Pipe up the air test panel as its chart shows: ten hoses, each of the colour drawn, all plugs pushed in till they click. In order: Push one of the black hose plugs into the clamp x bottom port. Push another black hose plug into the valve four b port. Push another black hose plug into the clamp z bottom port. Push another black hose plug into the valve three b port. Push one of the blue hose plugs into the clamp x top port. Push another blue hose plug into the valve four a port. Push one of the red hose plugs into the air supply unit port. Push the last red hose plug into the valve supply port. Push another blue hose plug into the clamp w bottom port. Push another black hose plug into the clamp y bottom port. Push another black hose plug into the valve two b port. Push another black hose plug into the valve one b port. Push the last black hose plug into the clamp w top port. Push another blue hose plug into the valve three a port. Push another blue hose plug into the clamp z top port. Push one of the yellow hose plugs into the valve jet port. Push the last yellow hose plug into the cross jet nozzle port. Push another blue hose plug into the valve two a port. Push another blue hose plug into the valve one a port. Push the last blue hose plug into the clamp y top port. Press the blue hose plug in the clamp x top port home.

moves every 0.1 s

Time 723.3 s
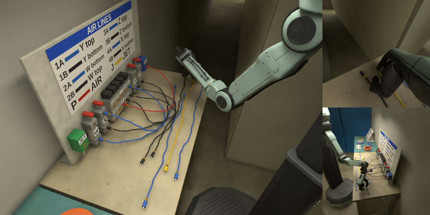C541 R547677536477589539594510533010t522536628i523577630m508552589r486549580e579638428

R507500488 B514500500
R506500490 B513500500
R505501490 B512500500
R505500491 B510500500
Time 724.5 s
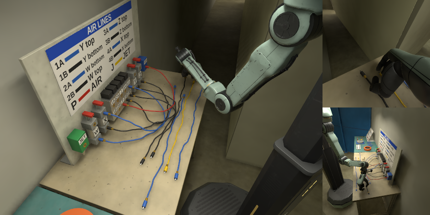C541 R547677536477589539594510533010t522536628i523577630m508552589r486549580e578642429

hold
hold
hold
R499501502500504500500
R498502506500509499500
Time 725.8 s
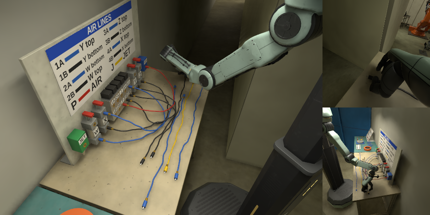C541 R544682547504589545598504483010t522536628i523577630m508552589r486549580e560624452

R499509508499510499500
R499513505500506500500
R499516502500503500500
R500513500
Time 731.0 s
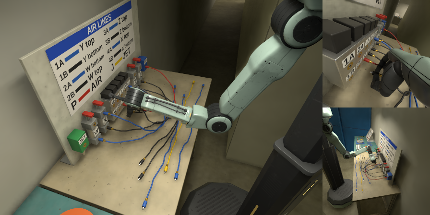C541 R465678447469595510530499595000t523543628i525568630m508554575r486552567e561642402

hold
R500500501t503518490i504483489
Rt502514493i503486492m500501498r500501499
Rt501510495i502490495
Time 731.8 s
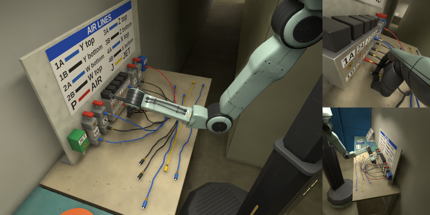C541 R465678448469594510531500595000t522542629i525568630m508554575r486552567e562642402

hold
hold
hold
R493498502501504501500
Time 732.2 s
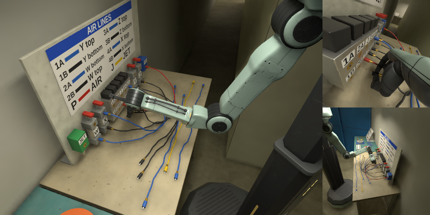C541 R465678448469594510531500595000t522542629i525568630m508554575r486552567e562642402

R485497504501509503500
R481498505501509503500
R483499505501506502500
R488499503
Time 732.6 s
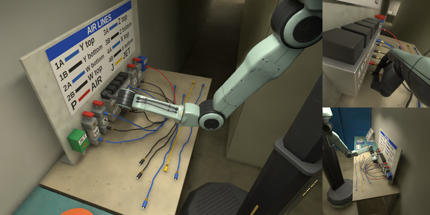C541 R458678450467593515541500591000t522542629i525568630m508554575r486552567e553638403

R492499502500501501500t502511495m500500501
R494498502
R494498502
R496499501
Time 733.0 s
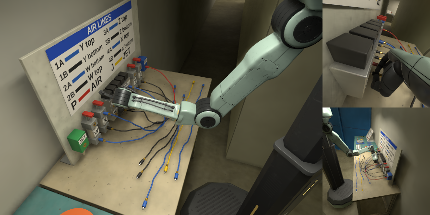C541 R455677451466593516542500591000t522542629i525568631m508554575r486552567e550637403

Rt502513493i502488493
Rt503515492i503486492
Rt503518490i503484490
R498500501t504521488i503481487
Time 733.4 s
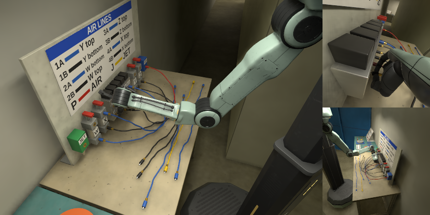C541 R455677451466593516542500591000t522542629i528568631m508554576r486552567e549636403

R495500501500502500500t503524486i501478485
R492500501500505499500
R490501502500506499500
R490501503499505500500
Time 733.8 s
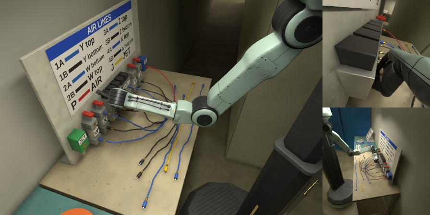C541 R453677451468593518548499588000t519543628i524568631m508554576r486552567e545634403

R491500503499503500500
hold
hold
hold
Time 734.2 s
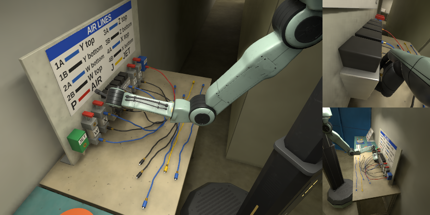C541 R453677451469593518550500587000t518544628i524569631m508554576r486552567e544633404

hold
R498499501t507519490i504480488
R501499500t506515493i503484491m500500499
R502499500t505510495i502488493r500501499
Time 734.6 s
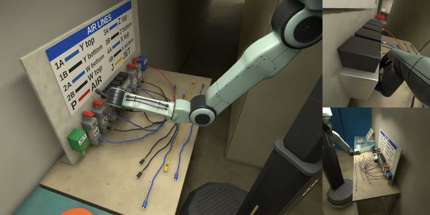C541 R453677451469593518550500587000t519543628i525568632m508554575r486552567e545634403

Rt505508496i501491495
R503499500500497500500t504506497i500493496
R505500499500494500500t503505498i501494497m500500501r500499501
R507501499500493500500i501495497
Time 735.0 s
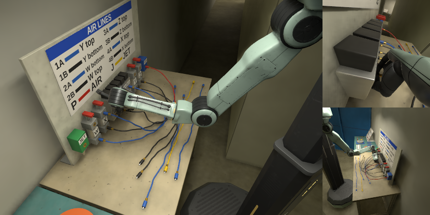C541 R454677451468593517546500589000t521542629i524568631m508554575r486552566e547635403

R509501498500492499500t501504498i501496498m500500502r500499502
R509501497500492500500m500499502r500499502
R507501498500492500500t500503498i500497498m500499503r500499503
R505501499500494500500m500499504r500499503
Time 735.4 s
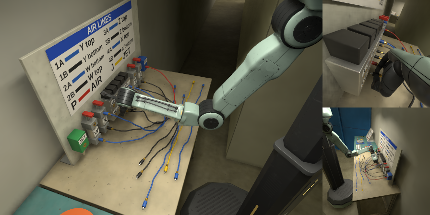C541 R457677450467593513534500594000t521542629i525568631m508553577r486551569e554639403

R503501499500496500500r500499503
R502501499500497500500m500500503
R501500500
Rr500500501
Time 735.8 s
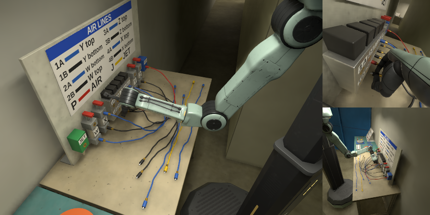C541 R458678450466593511530500595000t520541629i524568631m508553581r486550572e556640403

Rt501503499m500500501
Rr500500501
hold
hold
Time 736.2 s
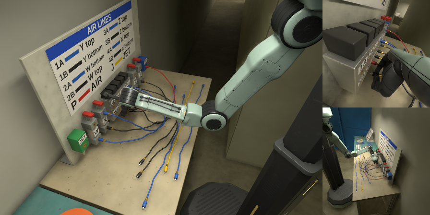C541 R458678450466593511530500595000t521541629i524568631m508553582r486550573e556640403

hold
Rt501505498m500500501r500499501
Rt501508497i501493497
Rt501511495i502490495m500500498r500500498
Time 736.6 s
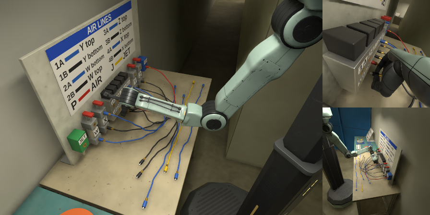C541 R458678450466593511530500595000t521542629i524568631m508553583r487549574e556640403

Rt501512494i502489494m500500496r500501497
Rr500501497
Rm500500497r500501497
Ri502488494m500501497r500501497
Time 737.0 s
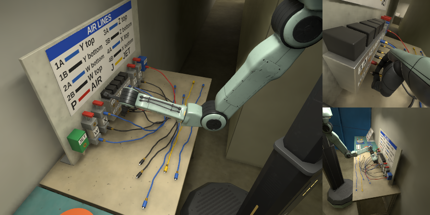C541 R458678450466593511530500595000t520543628i524568632m508553579r486550570e556640403

hold
R501500501
R501499502
R499499503
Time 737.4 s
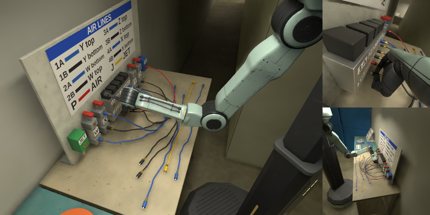C541 R458678450466593511530500595000t520543628i524568632m509554576r486551568e556640403

R496500503
R494501502
R494501502
R496501502t501511494i503488492m500500499r500501499
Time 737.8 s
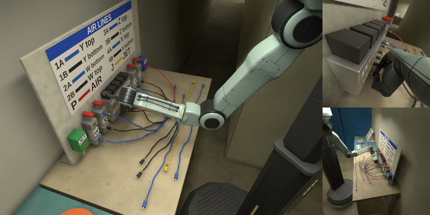C541 R456677451466593511530500595000t520543628i524568632m509554576r486551568e554639403

Rt501514493i503486491
Rt502516492i504484490
Rt502518490i503482488
Rt503520488i505480486
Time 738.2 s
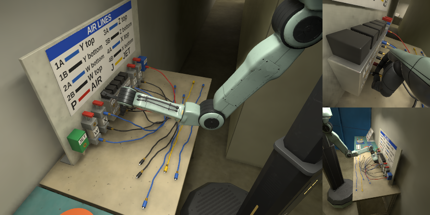C541 R456677451466593511531499595000t520543628i524568632m509554576r486552567e554639403

Rt503522487i505478484
Rt503523487
hold
hold
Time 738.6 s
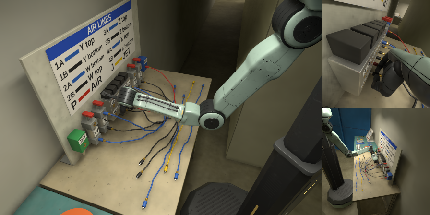C541 R456677451466593512531499595000t520543628i524568632m509554576r486552567e554639403

R499500502
R498499503
R497499504
R497500504
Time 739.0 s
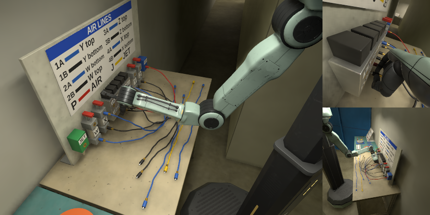C541 R455677451466593511531499595000t520543628i524568632m509554576r486552567e554639404

R497501504
R497502503
R497502503
hold
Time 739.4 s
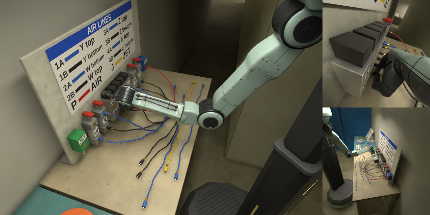C541 R455677452466593512530499595000t520543629i524568632m509554576r486552567e553638404

hold
R498502502
R498502501
R497502501
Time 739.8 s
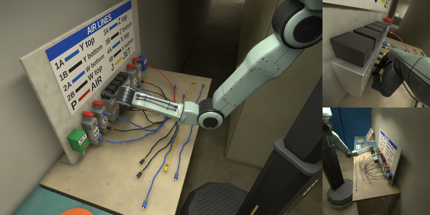C541 R455677452466593512530499595000t520543629i524568632m509554576r486552567e553638404

R496502501t502522486i505477483
R496502502
hold
hold
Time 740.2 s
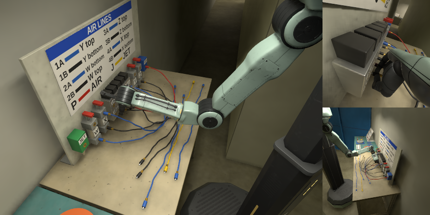C541 R454677452466593512531499595000t519543628i524568632m509554576r486552567e552638404

R497502502
hold
hold
hold
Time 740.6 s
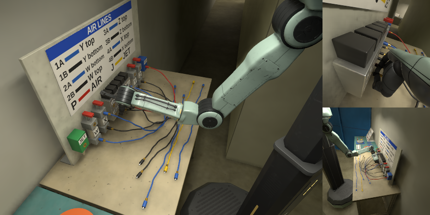C541 R454677452466593512531499595000t518543628i525568632m509554576r486552567e552638404

R497503501
hold
R497503501
hold
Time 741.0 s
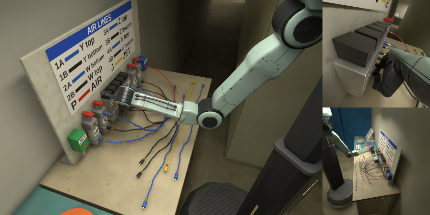C541 R454677452466593512531499595000t518543628i525568632m509554576r486552567e552638404

hold
hold
hold
hold
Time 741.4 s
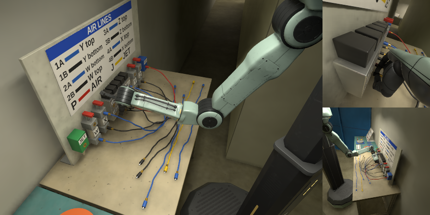C541 R454677452466593512531499595000t517543628i525568631m509554576r486552567e552638404

R497502500
hold
hold
hold
hold
hold
hold
R497501500
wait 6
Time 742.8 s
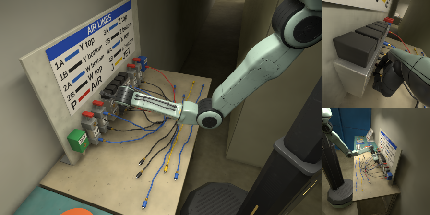C541 R454677452466593512531499595000t517543628i525568632m509554576r486552567e552638404

hold
R497500500
R497500499
Rt505522487
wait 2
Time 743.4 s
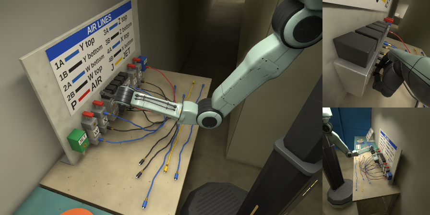C541 R454677452466593512531499595000t517544628i525568632m509554576r486552567e552638404

hold
hold
hold
hold
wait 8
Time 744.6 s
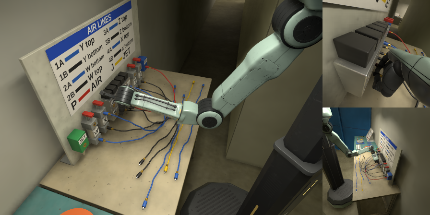C541 R454677452466593511531499595000t518543628i525568632m509554576r486552567e552638404

hold
hold
hold
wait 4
R496501499501505503500
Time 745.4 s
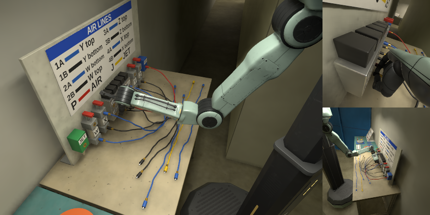C541 R454677452466593512532499595000t518543628i525568632m509554576r486552567e552638404

R495501499502510506500
R492501500501507504500
R490500502
R491499503500501501500
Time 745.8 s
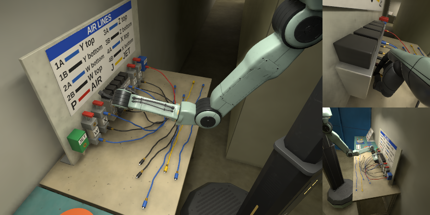C541 R452677452463591517540499592000t517544628i524568632m509554576r486552567e550636403

R493499502
hold
hold
R497499500t503511495i502487492
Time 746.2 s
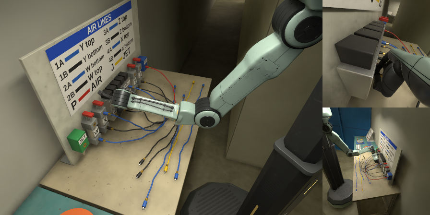C541 R452677452463591517541499591000t517544628i524568632m509554576r486552567e549636403

R499499499t500501500i500499500
R500500499t500499500i500501500
R500500499
Rt500498500i500501500
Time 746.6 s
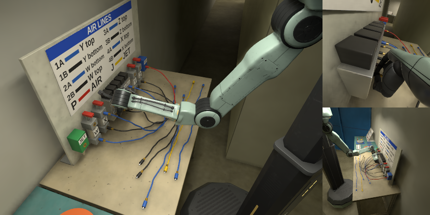C541 R452677451463591517541499591001t516542628i524570632m509554576r486552567e550637403

Ri500501500
Rt500495500i500505499m500500501r500500501
Rt503492501i499510499m500499506r500498505
Rt504494500i499510498m500498509r500499506
Rt504498500i499509499m500498509r500499506
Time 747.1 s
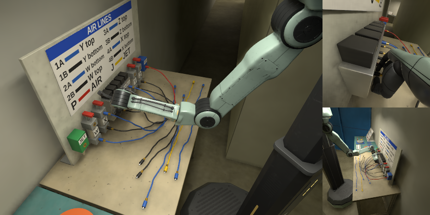C541 R452677451463591517540499591010t519535629i524576630m509552581r486550571e549636403

Rt503500500m499500507r500499506
R501494501m499501505r500499505
R501484500i499502501r500498504
R505472498499499500500i500498501r500499503
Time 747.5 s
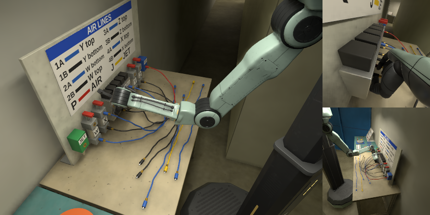C541 R452673451463591517541499591013t522535629i523582630m508552589r487549578e549636403

R511462494500497500500i500496501
R517462488500494500500
R523467482500490500500i500497500
R527478477500487499500
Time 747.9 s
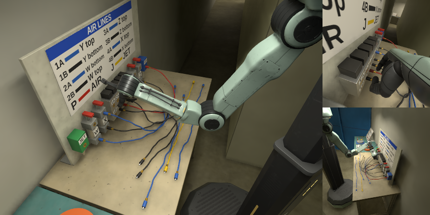C541 R459658446461591513532500595011t522535629i523578631m508552589r487548580e555639402

R530488473499485499500
R531495471499484500500
R530498470499483500500
R530499470499483499500
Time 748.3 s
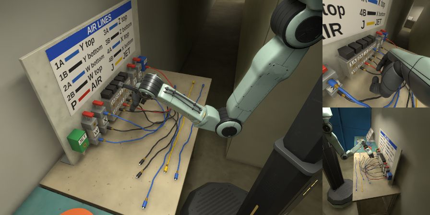C541 R473654433459591503508501600010t522535629i523577631m508552589r487548580e572646399

R529499470500483499500
R525501471499482500500
R522502472499482500500
R519502473499483499500
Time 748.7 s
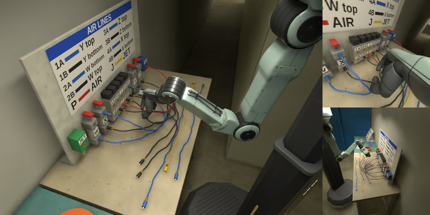C541 R485654420461592492481501598010t522535629i523577631m508552589r487548580e589649397

R516501474499483499500
R511501475499483500500
R507501478499483500500
R503500479499483499500
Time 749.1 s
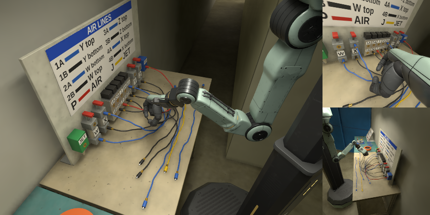C541 R491654409465592482457501590010t522535629i523577631m508552589r486548580e599649398

R501500480499483499500
R500501480499483500500
R501503480499484500500
R502510480499484500500
